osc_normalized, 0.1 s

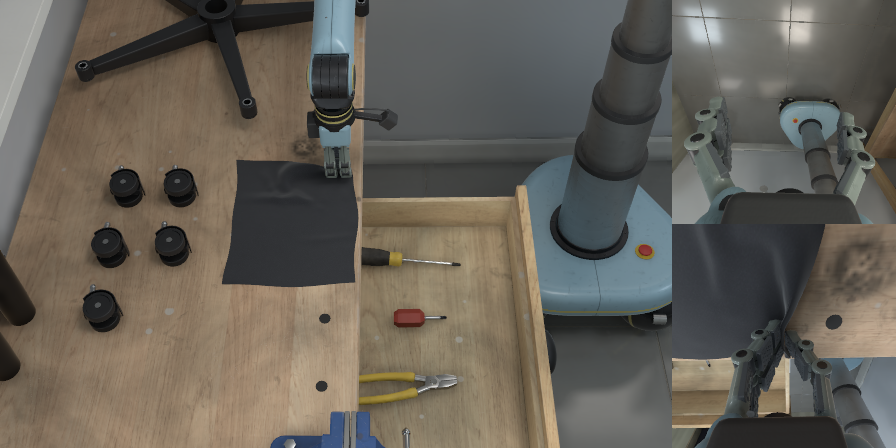R 336 -601 173, -1 0 -100, -100 -2 1, 3. L 615 241 289, 0 0 -100, 0 -100 0, 104. Camera 1361 -504 1362, -60 -7 -80, -3 100 -6

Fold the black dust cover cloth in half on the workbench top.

[0.027, -0.001, 0.027, 0.000, 0.000, 0.000, 0.92, 0.000, 0.000, 0.000, 0.000, 0.000, 0.000, -1.00]
